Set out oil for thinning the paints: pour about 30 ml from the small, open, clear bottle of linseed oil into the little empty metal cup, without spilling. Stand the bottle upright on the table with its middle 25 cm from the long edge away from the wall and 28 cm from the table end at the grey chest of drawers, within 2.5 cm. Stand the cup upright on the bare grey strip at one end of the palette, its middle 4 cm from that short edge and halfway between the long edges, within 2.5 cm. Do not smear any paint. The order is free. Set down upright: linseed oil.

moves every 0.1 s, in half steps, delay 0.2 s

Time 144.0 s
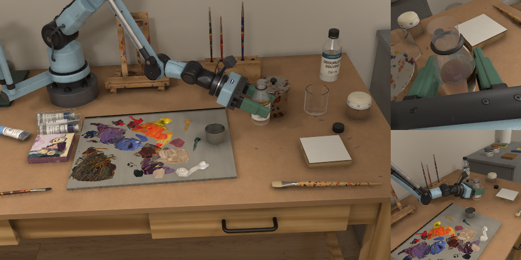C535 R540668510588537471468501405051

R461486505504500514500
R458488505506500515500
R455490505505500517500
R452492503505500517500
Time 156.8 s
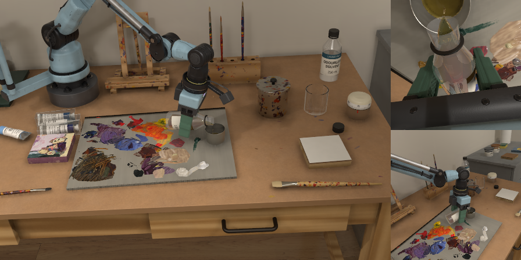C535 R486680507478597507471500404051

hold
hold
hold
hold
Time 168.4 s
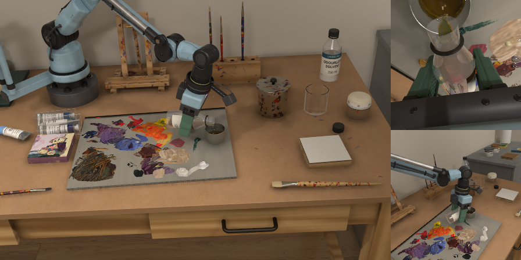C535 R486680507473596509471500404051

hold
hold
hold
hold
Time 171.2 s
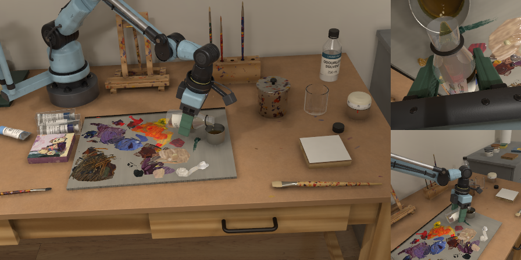C535 R486679507471595508471500404051

hold
hold
R500498500
hold
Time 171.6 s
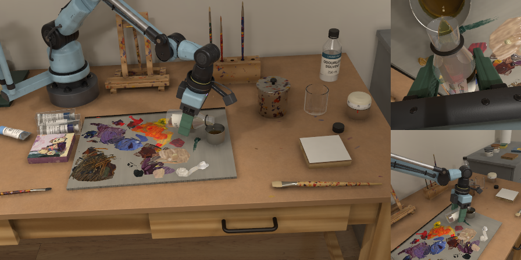C535 R486679507471595509471500404051

hold
hold
hold
hold
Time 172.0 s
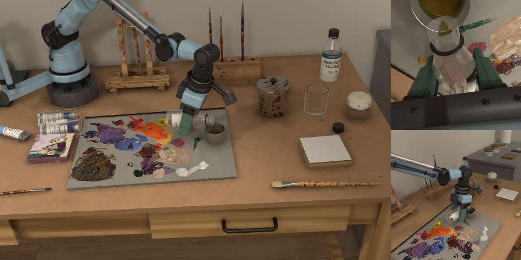C535 R486679507471595509471500404051

hold
hold
hold
hold
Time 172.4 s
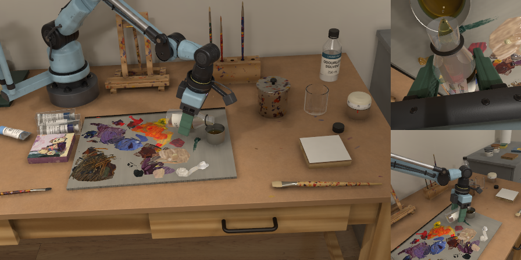C535 R486679507471595509471500404051

hold
hold
hold
hold
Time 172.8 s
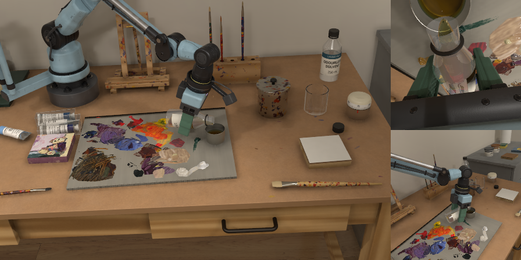C535 R486679507471595509471500404051

hold
hold
hold
hold
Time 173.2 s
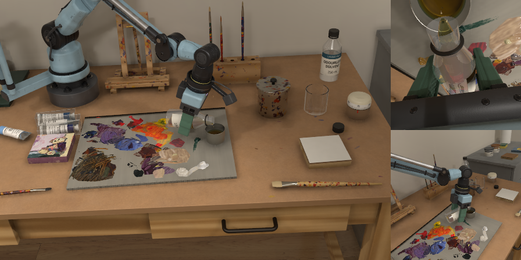C535 R486679507471595509471500404051

hold
hold
hold
hold
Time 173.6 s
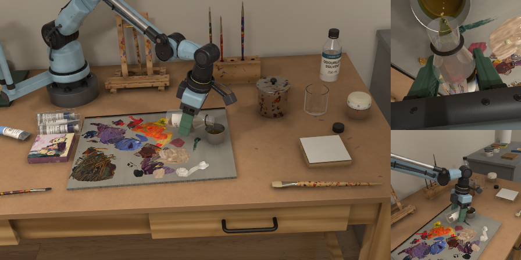C535 R486679507471595509471500404051

hold
hold
hold
hold
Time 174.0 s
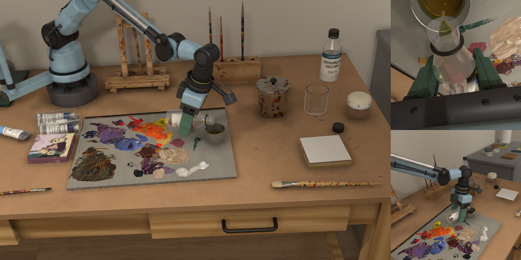C535 R486679507471595509471500404051

hold
hold
hold
hold
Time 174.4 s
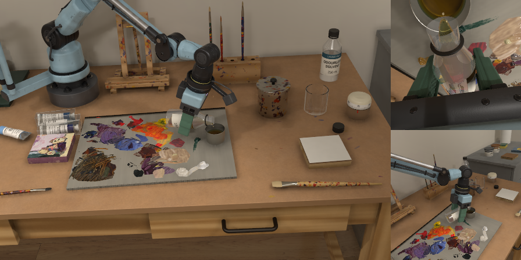C535 R486679507471595509471500404051

hold
hold
hold
hold
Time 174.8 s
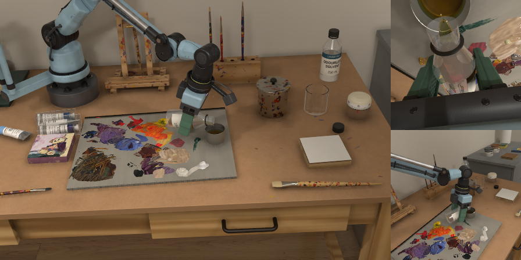C535 R486679507471595509471500404051

hold
hold
hold
hold
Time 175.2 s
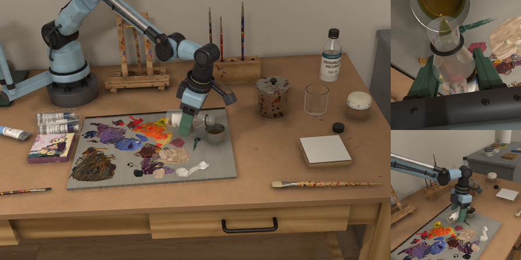C535 R486679507471595509471500404051

hold
hold
hold
hold
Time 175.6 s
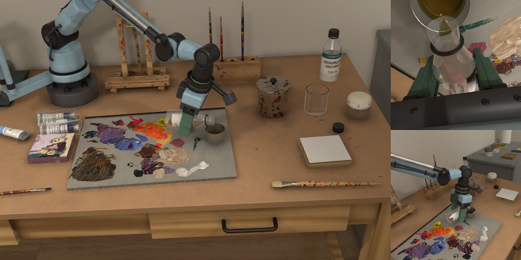C535 R486679507471595509471500404051

hold
hold
hold
hold
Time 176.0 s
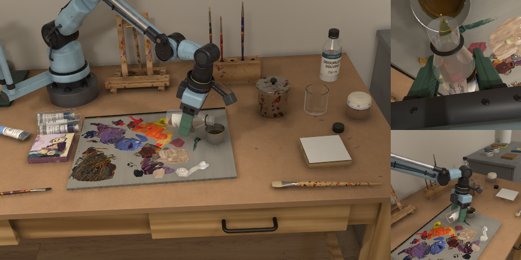C535 R486679507471595509471500404051

hold
hold
hold
hold
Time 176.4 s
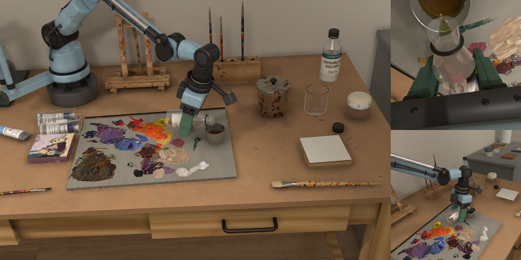C535 R486679507471595509471500404051

hold
hold
hold
hold
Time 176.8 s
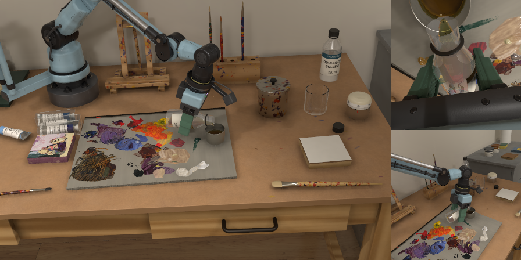C535 R486679507471595509471500404051

hold
hold
hold
hold
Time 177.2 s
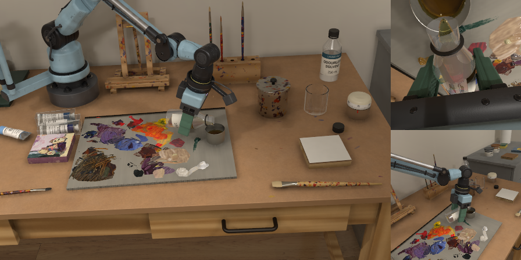C535 R486679507471595509471500404051

hold
hold
hold
hold
